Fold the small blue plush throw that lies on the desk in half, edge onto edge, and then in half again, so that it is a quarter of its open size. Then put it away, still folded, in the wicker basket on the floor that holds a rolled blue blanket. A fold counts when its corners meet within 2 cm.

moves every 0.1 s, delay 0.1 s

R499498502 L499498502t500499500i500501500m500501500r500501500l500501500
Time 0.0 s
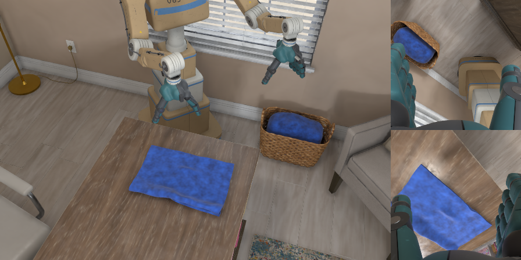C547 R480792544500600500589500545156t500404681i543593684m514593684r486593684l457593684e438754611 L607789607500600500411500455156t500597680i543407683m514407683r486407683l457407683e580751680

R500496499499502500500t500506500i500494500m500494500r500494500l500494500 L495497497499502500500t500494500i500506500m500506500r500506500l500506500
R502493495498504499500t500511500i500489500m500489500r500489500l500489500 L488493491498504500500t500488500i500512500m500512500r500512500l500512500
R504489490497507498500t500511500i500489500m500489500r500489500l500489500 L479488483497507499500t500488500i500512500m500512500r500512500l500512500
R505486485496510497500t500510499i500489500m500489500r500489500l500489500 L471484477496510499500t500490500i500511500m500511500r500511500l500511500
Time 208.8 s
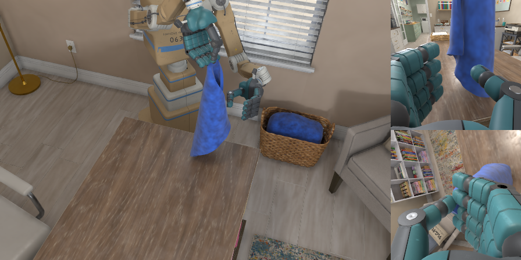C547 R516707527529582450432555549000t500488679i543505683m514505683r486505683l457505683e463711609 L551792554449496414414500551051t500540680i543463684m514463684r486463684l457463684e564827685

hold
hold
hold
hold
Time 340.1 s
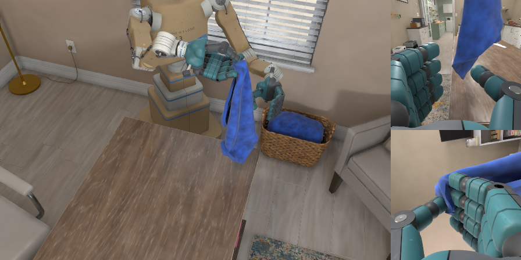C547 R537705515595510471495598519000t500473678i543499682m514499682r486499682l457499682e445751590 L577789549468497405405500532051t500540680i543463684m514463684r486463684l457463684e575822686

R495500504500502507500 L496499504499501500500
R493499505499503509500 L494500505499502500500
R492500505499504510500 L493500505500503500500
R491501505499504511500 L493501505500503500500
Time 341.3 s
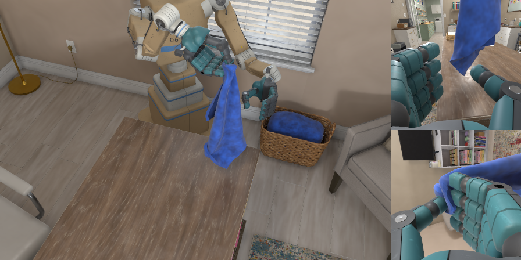C547 R527709519575550456454586519000t500474677i543500682m514500682r486500682l457500682e449738593 L569792554458496409409500542051t500540680i543463684m514463684r486463684l457463684e573824688

R492502507502505511500 L490501505500503500500
R491502507503505511500 L490501505500503500500
R491503507504506510500 L489501505500503500500
R492504508505506510500 L489502505500504500500
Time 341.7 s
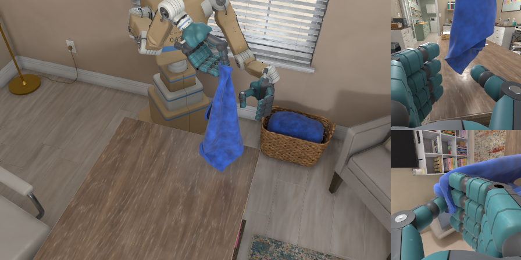C547 R524711521562563453443577527000t500474677i543500682m514500682r486500682l457500682e453732596 L565793556454496411411500546051t500540680i543463684m514463684r486463684l457463684e572826689

R492503508505506510500 L489502504500504500500
R491503508504506510500 L490502504500503500500
R491503508504506509500 L489501505500503500500
R492503507504505508500 L490501505500503500500
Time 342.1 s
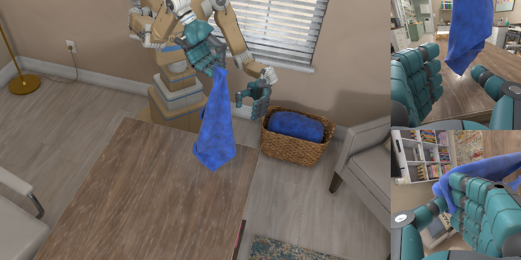C547 R520713523549574454435566538000t500474677i543500682m514500682r486500682l457500682e458726599 L560795557450496414414500550051t500540680i543463684m514463684r486463684l457463684e570827689

R493502507503504507500 L491500504500503500500
R494502506503504507500 L493500503
R495501506502503506500 L494500502500502500500
R497500505501502503500 L496499502
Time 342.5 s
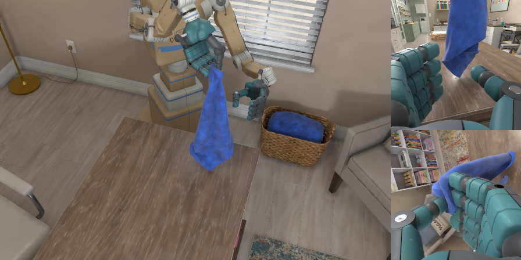C547 R518715525538581455431557544000t500474677i543500682m514500682r486500682l457500682e461721603 L557796558447496415415500553051t500540680i543463684m514463684r486463684l457463684e569827689

hold
hold
R498499503
hold
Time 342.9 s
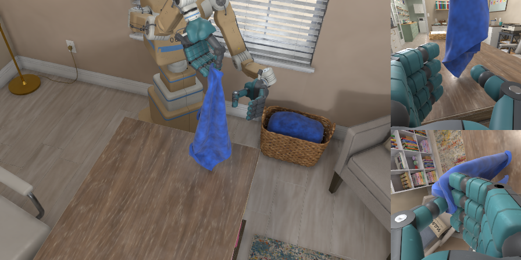C547 R518715525537581455431557545000t500474677i543500682m514500682r486500682l457500682e461720603 L557796558447496416415500553051t500540680i543463684m514463684r486463684l457463684e569827689

hold
hold
hold
hold
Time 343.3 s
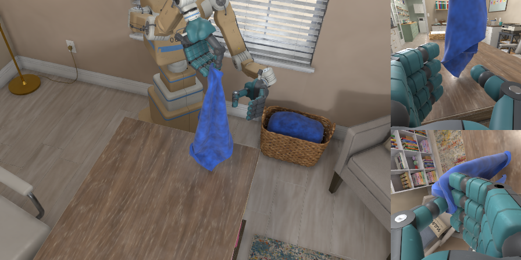C547 R518715525537581455431557545000t500474677i543500682m514500682r486500682l457500682e461721603 L557796558447496416415500553051t500540680i543463684m514463684r486463684l457463684e569827689

hold
hold
hold
hold
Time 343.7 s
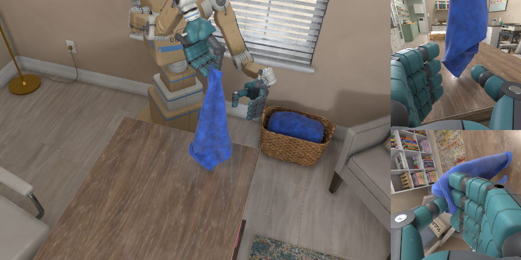C547 R518715525537581455431557545000t500474677i543500682m514500682r486500682l457500682e461721603 L557796558447496416415500553051t500540680i543463684m514463684r486463684l457463684e569827689

hold
hold
hold
hold
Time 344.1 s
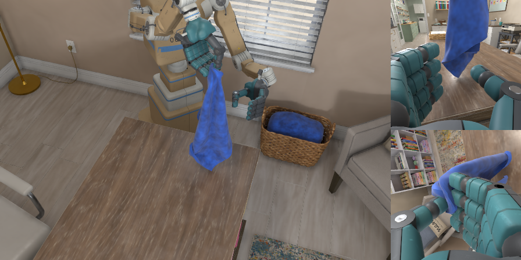C547 R518715525537581455431557545000t500474677i543500682m514500682r486500682l457500682e461721603 L557796558447496416415500553051t500540680i543463684m514463684r486463684l457463684e569827689

hold
hold
hold
hold
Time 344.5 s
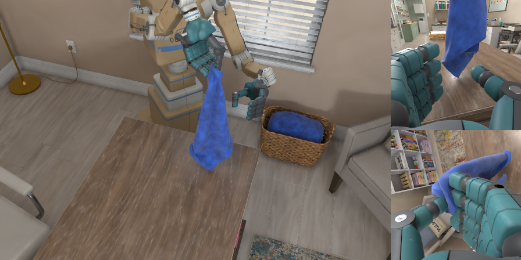C547 R518715525537581455431557545000t500474677i543500682m514500682r486500682l457500682e461721603 L557796558447496416415500553051t500540680i543463684m514463684r486463684l457463684e569827689

hold
hold
hold
hold
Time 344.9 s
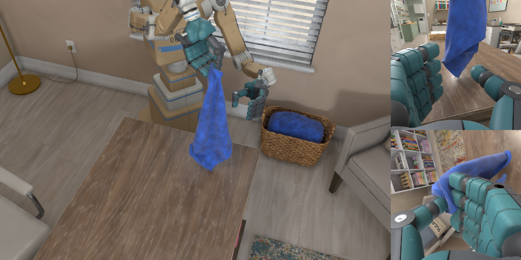C547 R518715525537581455431557545000t500474677i543500682m514500682r486500682l457500682e461721603 L557796558447496416415500553051t500540680i543463684m514463684r486463684l457463684e569827689

hold
hold
hold
hold
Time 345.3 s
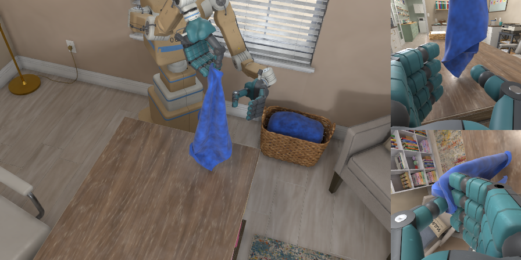C547 R518715525537581455431557545000t500474677i543500682m514500682r486500682l457500682e461721603 L557796558447496416415500553051t500540680i543463684m514463684r486463684l457463684e569827689

hold
hold
hold
hold
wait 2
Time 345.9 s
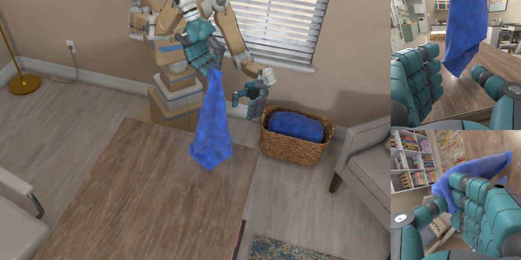C547 R518715525537581455431557545000t500474677i543500682m514500682r486500682l457500682e461721603 L557796558447496416415500553051t500540680i543463684m514463684r486463684l457463684e569827689

hold
hold
hold
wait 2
R499506505499499500500 L502500502500499500500
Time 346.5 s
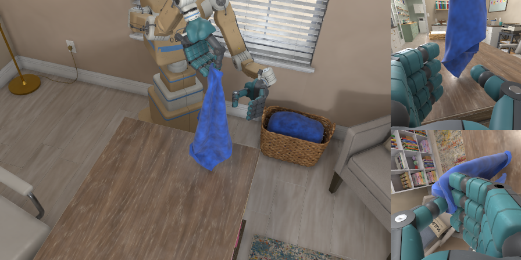C547 R518715525537581455431557545000t500474677i543500682m514500682r486500682l457500682e461721603 L557796558447496416415500553051t500540680i543463684m514463684r486463684l457463684e569827689

R500513506 L506503503501498500500
R500518505499498500500 L508505503501498499500
R500518505499497500500 L509504503500498499500
R500519506 L509505503501497500500
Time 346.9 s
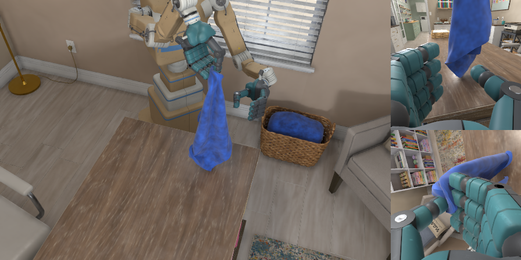C547 R518721526539580454430558542000t500474677i543500682m514500682r486500682l457500682e460732598 L560798559449497414414500551051t500540680i543463684m514463684r486463684l457463684e570828690

R500519506500498500500 L509505503501497500500
R501519506499497499500 L509505503501497499500
R502519506499497499500 L510505503501497499500
R505518504500497500500 L510505503500497500500
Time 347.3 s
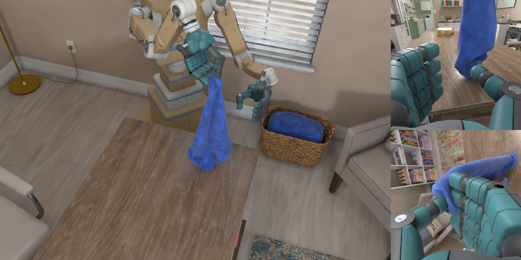C547 R519730528541579454429559539000t500474677i543500682m514500682r486500682l457500682e458744595 L564801559453499412412500547051t500540680i543463684m514463684r486463684l457463684e571829693

R509516503500497500500 L510504503500497500500
R514512502499498499500 L509504502501497499500
R517507500499498498500 L508502501500497499500
R518503498500499498500 L507501501500497500500
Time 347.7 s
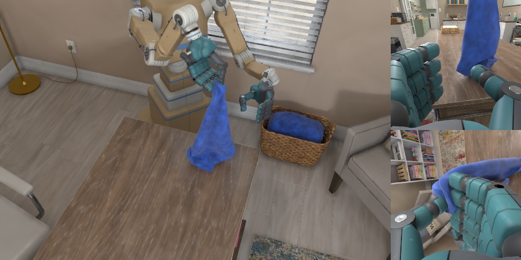C547 R524737529543578455428560536000t500474677i543500682m514500682r486500682l457500682e460749595 L569803560456500410410500544051t500540680i543463684m514463684r486463684l457463684e572829694

R519500497500499498500 L506500501
R520498497 L505499501500498500500
R519498497499500498500 L505499501500498500500
R519498497499500497500 L504499501500498500500
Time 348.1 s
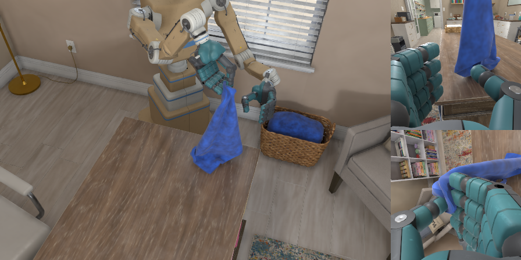C547 R533738526546578456429561535000t500474677i543500682m514500682r486500682l457500682e465746597 L572804559459500409409500541051t500540680i543463684m514463684r486463684l457463684e573829695

R518498497 L505499501500498500500
R518497497499500498500 L505500501500498500500
R519498497499499497500 L505500501
R519498497 L504499501500498500500
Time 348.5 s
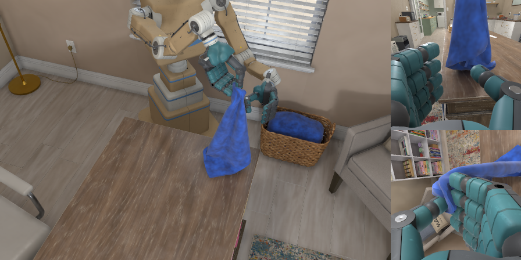C547 R542738524548576456431564534000t500474677i543500682m514500682r486500682l457500682e469741600 L575805559462500408408500538051t500540680i543463684m514463684r486463684l457463684e573829696

R517498498499500498500 L504499500
R516498499499500498500 L504499501500498500500
R514499499499500498500 L504499501
R511498499499500498500 L502499501500499500500
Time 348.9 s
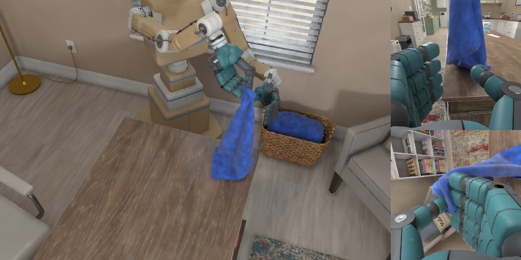C547 R550738522550575456432565534000t500474677i543500682m514500682r486500682l457500682e473734604 L577806559464500407407500536051t500540680i543463684m514463684r486463684l457463684e574829696

R508498500 L501499500
R503498502 L500498501500499500500
R498499504500500499500
hold
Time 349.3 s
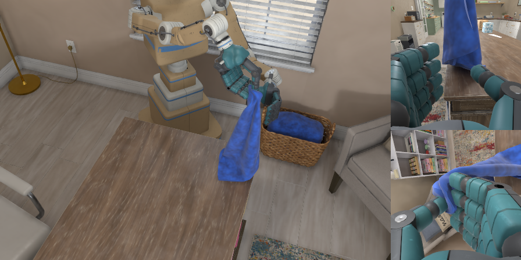C547 R555738521551574456433566534000t500474677i543500682m514500682r486500682l457500682e475729607 L578806559465500406406499535051t500540680i543463684m514463684r486463684l457463684e574829697

R495499503499500499500 L498498500
hold
R497500504
hold
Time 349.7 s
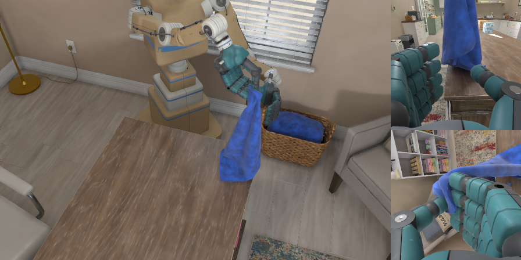C547 R554737521552574456433567533000t500474677i543500682m514500682r486500682l457500682e475730606 L578806559465500406406499535051t500540680i543463684m514463684r486463684l457463684e574829697

hold
R495500504
R494500505 L497497500
R495500504
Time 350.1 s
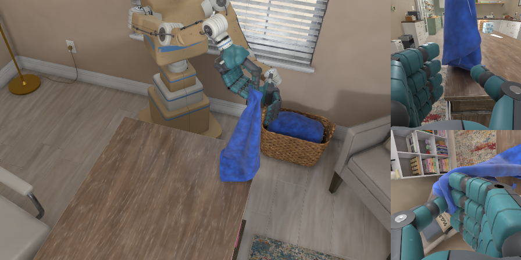C547 R554738521552574456433567533000t500474677i543500682m514500682r486500682l457500682e474732606 L578806559465500406406499535051t500540680i543463684m514463684r486463684l457463684e574829696

hold
hold
hold
hold
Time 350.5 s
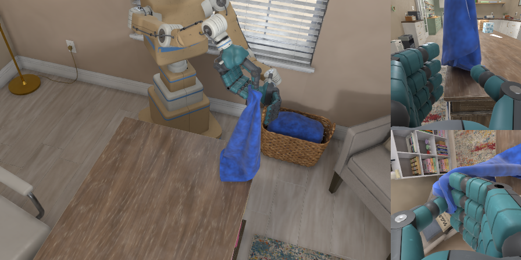C547 R554738521552574456433567533000t500474677i543500682m514500682r486500682l457500682e475731606 L578806559465500406406499535051t500540680i543463684m514463684r486463684l457463684e574829696

hold
hold
hold
hold
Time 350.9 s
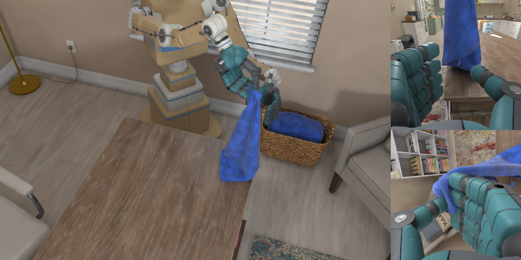C547 R554738521552574456433567533000t500474677i543500682m514500682r486500682l457500682e475731606 L578806559465500406406499535051t500540680i543463684m514463684r486463684l457463684e574829696

hold
hold
hold
hold
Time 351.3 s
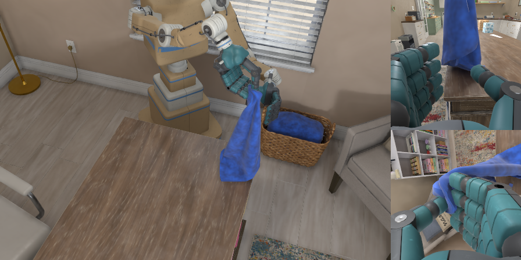C547 R554738521552574456433567533000t500474677i543500682m514500682r486500682l457500682e475731606 L578806559465500406406499535051t500540680i543463684m514463684r486463684l457463684e574829696

hold
hold
hold
hold
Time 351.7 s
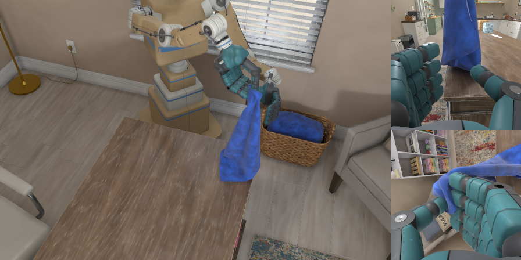C547 R554738521552574456433567533000t500474677i543500682m514500682r486500682l457500682e475731606 L578806559465500406406499535051t500540680i543463684m514463684r486463684l457463684e574829696

hold
hold
hold
hold
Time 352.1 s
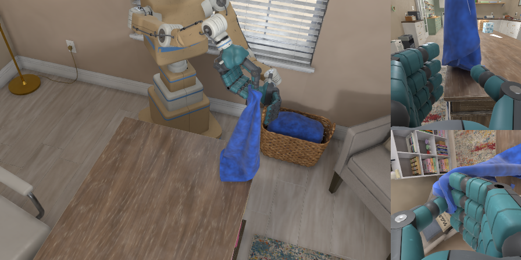C547 R554738521552574456433567533000t500474677i543500682m514500682r486500682l457500682e475731606 L578806559465500406406499535051t500540680i543463684m514463684r486463684l457463684e574829696

hold
hold
hold
hold
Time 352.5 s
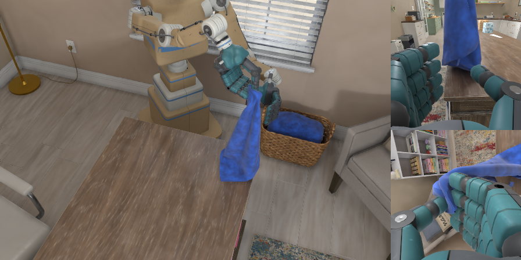C547 R554738521552574456433567533000t500474677i543500682m514500682r486500682l457500682e475731606 L578806559465500406406499535051t500540680i543463684m514463684r486463684l457463684e574829696

hold
hold
hold
hold
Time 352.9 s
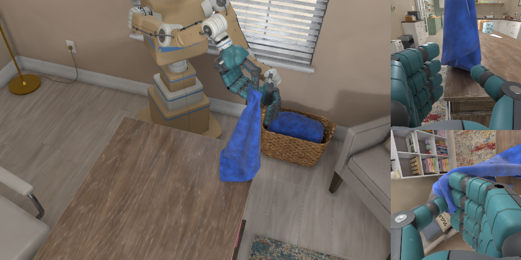C547 R554738521552574456433567533000t500474677i543500682m514500682r486500682l457500682e475731606 L578806559465500406406499535051t500540680i543463684m514463684r486463684l457463684e574829696

hold
hold
R492494504498497502500 L498497502
R487489505495494504500 L497496503499501499500
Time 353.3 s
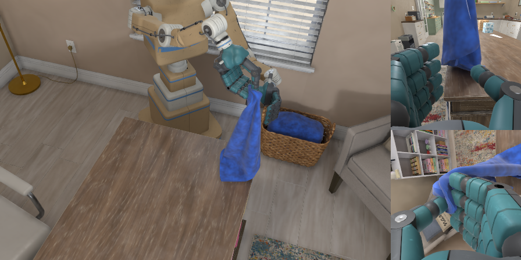C547 R554737521551574456432566532000t500474677i543500682m514500682r486500682l457500682e474730606 L578806559465500406406499535051t500540680i543463684m514463684r486463684l457463684e574829697

R484485506494492505500 L496494504
R483486504494492506500 L495494504500501500500
R482482504493491506500 L495494504
R480481505492490507500 L495494504500502500500
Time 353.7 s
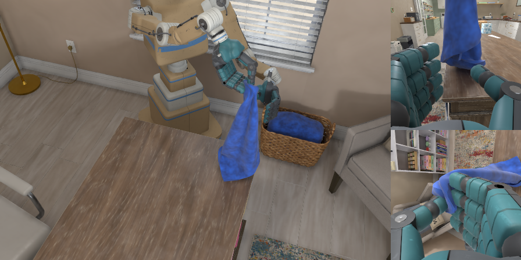C547 R548730522550574455423562516000t500474677i543500682m514500682r486500682l457500682e472729605 L576804560464500407407500536051t500540680i543463684m514463684r486463684l457463684e574830697

R480481505492489508500 L495493504
R480480505492489508500 L495493504500502500500
R481481505492489508500 L495494505
R482483505492489508500 L495493505500501500500
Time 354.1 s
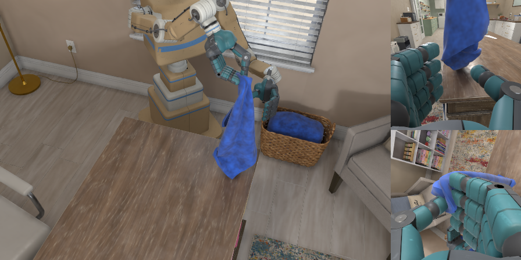C547 R540722523549575455415553495000t500474677i543500682m514500682r486500682l457500682e469724605 L575802562462500408408500538051t500540680i543463684m514463684r486463684l457463684e575829698

R483486504492489508500 L495494504500502500500
R485490504492489509500 L495494503
R488494504492488509500 L496494502500501500500
R490495504493488508500 L496494502500501500500
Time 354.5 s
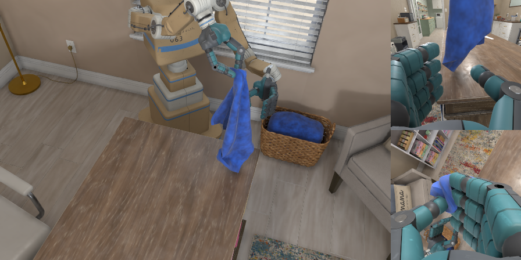C547 R535717523547575454412539474000t500474677i543500682m514500682r486500682l457500682e467721605 L573800563460500408408500540051t500540680i543463684m514463684r486463684l457463684e575829698

R490497503493488508500 L496494502
R490497504493488508500 L495494502499502500500
R490498504493489508500 L495495502
R491498503493489508500 L496495502
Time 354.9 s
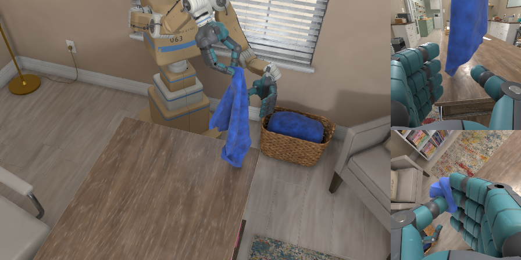C547 R531716523545577454414524455000t500474677i543500682m514500682r486500682l457500682e465720605 L572798564458499409409500542051t500540680i543463684m514463684r486463684l457463684e575829698

R491498503493488509500 L495494502500501500500
R491497504493488509500 L495494502
R490497504493488508500 L496494502500502500500
R490498503493488508500 L496495502
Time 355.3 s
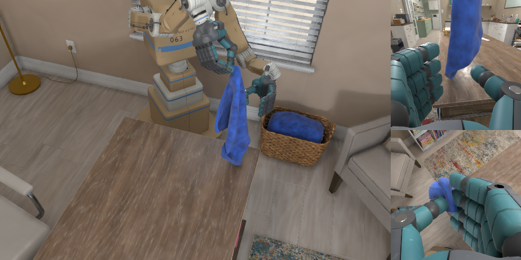C547 R528715524543578454422507438000t500474677i543500682m514500682r486500682l457500682e464719605 L570797564456499410410500544051t500540680i543463684m514463684r486463684l457463684e575829697

R490499503493488508500 L496495501499501500500
R491498504493488508500 L495495501499501500500
R491497503493488508500 L496495502500501500500
R491497503493488508500 L496494502500501500500
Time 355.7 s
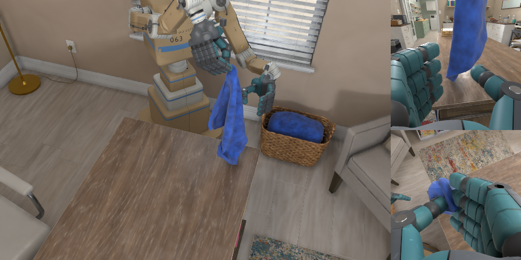C547 R525715524542578454435491425000t500474677i543500682m514500682r486500682l457500682e463719604 L569795564455499411411500545051t500540680i543463684m514463684r486463684l457463684e575829697

R491497504493488509500 L496494502500501500500
R492498503493488509500 L495494502500502500500
R492498503493488508500 L496495502
R493498503493488508500 L497495502499501500500
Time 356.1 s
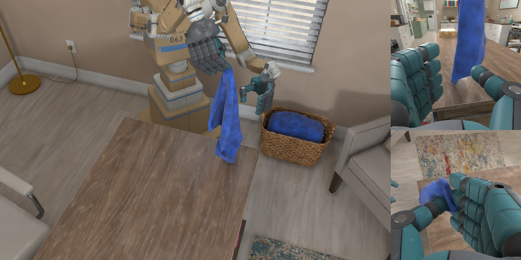C547 R522714524540579453452474416000t500474677i543500682m514500682r486500682l457500682e462720604 L567794565453499412412500547051t500540680i543463684m514463684r486463684l457463684e576828696

R494498503493488508500 L496495501
R495498503493488507500 L496495501500501500500
R495499502493488507500 L496496501500501500500
R496500501494487508500 L497496501
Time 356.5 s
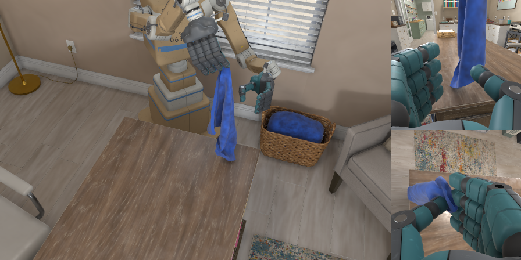C547 R520714524539578452472460412000t500474677i543500682m514500682r486500682l457500682e462721603 L566793565452498412412500548051t500540680i543463684m514463684r486463684l457463684e575828696

R497499501494487508500 L497497501500501500500
R497498502493487507500 L497496501
R497499502493487507500 L496496501499501500500
R497500501494488507500 L496496501
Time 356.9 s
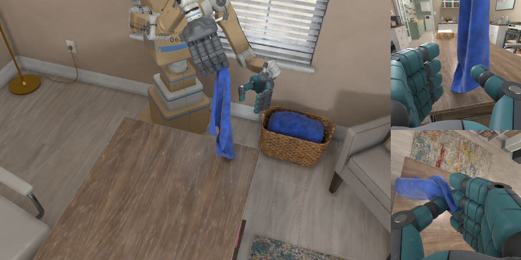C547 R520714524539579452495450414000t500474677i543500682m514500682r486500682l457500682e461721603 L565792565451498413413500549051t500540680i543463684m514463684r486463684l457463684e575828695

R497499501494488507500 L497497501500501500500
R497499502493487508500 L497496501
R497499502493487508500 L497496501
R497499501493487507500 L496496501500501500500
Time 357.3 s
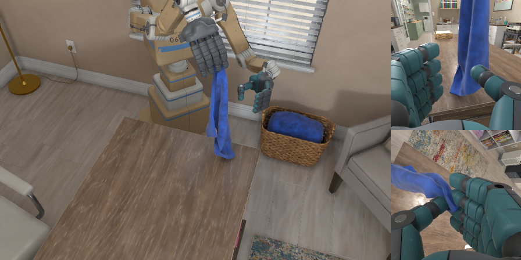C547 R519714523539579452518442420000t500474677i543500682m514500682r486500682l457500682e461721603 L564791565450498413413500550051t500540680i543463684m514463684r486463684l457463684e575827695

R497499501493487507500 L496496501
R497499501494488507500 L497496501
R497499502494488507500 L497496501499501500500
R497498502493487508500 L497496501
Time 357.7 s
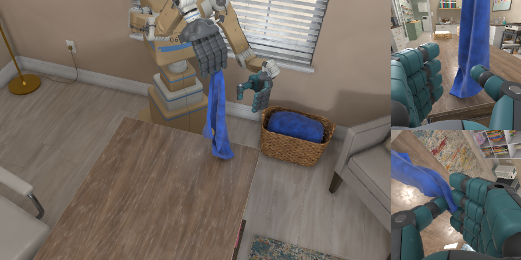C547 R519714522540578452539438432000t500474677i543500682m514500682r486500682l457500682e461721602 L563790565449497414414500551051t500540680i543463684m514463684r486463684l457463684e575827694

R497499502493487508500 L497496500
R497499502494487507500 L496496501500501500500
R497499501494487507500 L496496501
R497499501493488507500 L497496501
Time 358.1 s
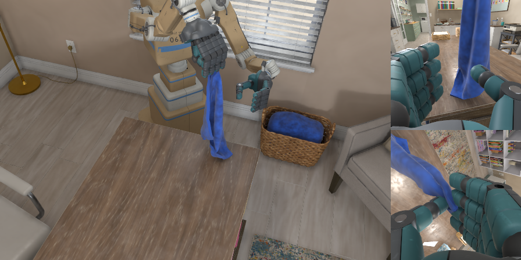C547 R518714522540578452559438448000t500474677i543500682m514500682r486500682l457500682e460721602 L562789565448497415415500552051t500540680i543463684m514463684r486463684l457463684e575827693

R497499502493489507500 L497497501500501500500
R497500502495490506500 L497497501
R498499502496491506500 L497497501
R498499502496491505500 L497497501
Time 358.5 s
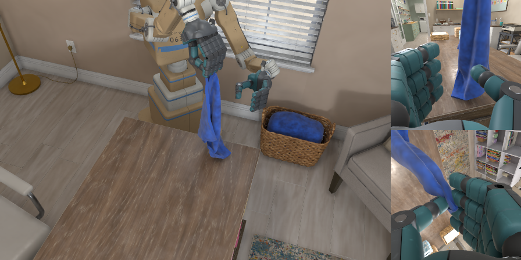C547 R517714521540578452572441464000t500474677i543500682m514500682r486500682l457500682e460721602 L561789565447497415415500553051t500540680i543463684m514463684r486463684l457463684e575827693

R498498503496493504500 L498497501
R498499502497495503500 L498497501499501500500
R499499502498497502500
R499499503
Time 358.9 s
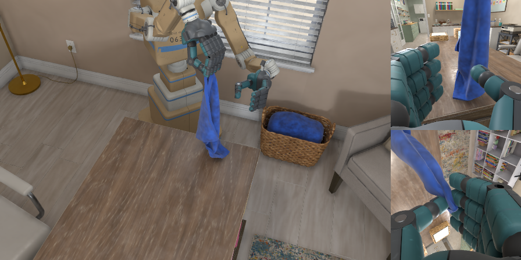C547 R517714521540578452578443472000t500474677i543500682m514500682r486500682l457500682e460721602 L560788565447496416416500554051t500540680i543463684m514463684r486463684l457463684e574827692

hold
hold
hold
hold
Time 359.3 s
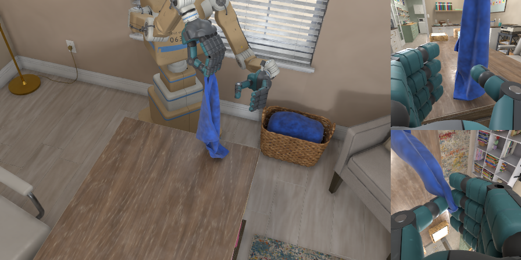C547 R517714521540578451578443473000t500474677i543500682m514500682r486500682l457500682e460721602 L560788565446496416416500554051t500540680i543463684m514463684r486463684l457463684e574827692

L500499501
R499500502
R499499502500499500500 L500499502
R499499503
